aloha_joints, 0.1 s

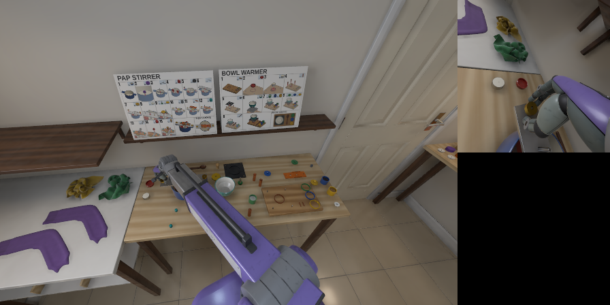R joints -14 81 134 9 -46 -16, 732 207 111, -1 -1 -100, 90 43 -1, 30, tips 15 24 122, 24 70 123, 6 70 123, -8 32 78, -18 32 70. Torso joints 708. Base. Camera 31 136 892, 66 -31 -69, -43 -90 0
[-0.245, 1.417, 0.134, 0.159, -0.799, -0.279, 0.33, 0.015, 0.024, 0.122, 0.024, 0.070, 0.123, 0.006, 0.070, 0.123, -0.008, 0.032, 0.078, -0.018, 0.032, 0.070, 0.708, 0.000, 0.000, 0.000]

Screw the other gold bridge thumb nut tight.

[-0.172, 1.422, 0.161, 0.508, -0.972, -0.923, 0.33, 0.014, 0.024, 0.122, 0.024, 0.070, 0.123, 0.006, 0.069, 0.123, -0.008, 0.032, 0.077, -0.018, 0.032, 0.071, 0.708, 0.000, 0.000, 0.000]
